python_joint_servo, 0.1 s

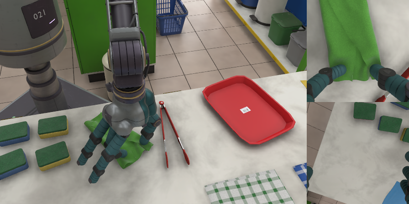R joints 43 26 3 97 -23 46 -96, 522 -663 276, 0 0 -100, 34 94 0, 202, tips 0 -119 232, 37 116 235, 0 116 235, -37 116 235. L joints -16 89 18 52 -46 56 -61, 763 -235 29, 0 -1 -100, 35 94 -1, 52, tips 0 42 231, 37 -161 209, 0 -39 234, -37 -162 208. Torso joints 236. Camera 1102 -658 797, -37 58 -72, 85 53 0
right.servo_j([0.750, 0.452, 0.053, 1.697, -0.404, 0.797, -1.674])
right.gripper.move(0.202)
right.move_thumb(0.000, -0.119, 0.232)
right.move_index(0.037, 0.116, 0.235)
right.move_middle(0.000, 0.116, 0.235)
right.move_ring(-0.037, 0.116, 0.235)
left.servo_j([-0.284, 1.552, 0.320, 0.904, -0.806, 0.979, -1.063])
left.gripper.move(0.052)
left.move_thumb(0.000, 0.042, 0.231)
left.move_index(0.037, -0.161, 0.209)
left.move_middle(0.000, -0.039, 0.234)
left.move_ring(-0.037, -0.162, 0.208)
torso.move(0.236)

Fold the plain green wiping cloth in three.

left.servo_j([-0.284, 1.554, 0.320, 0.902, -0.806, 0.981, -1.063])
left.gripper.move(0.064)
left.move_thumb(0.000, 0.048, 0.232)
left.move_index(0.037, -0.164, 0.207)
left.move_middle(0.000, -0.045, 0.235)
left.move_ring(-0.037, -0.164, 0.206)
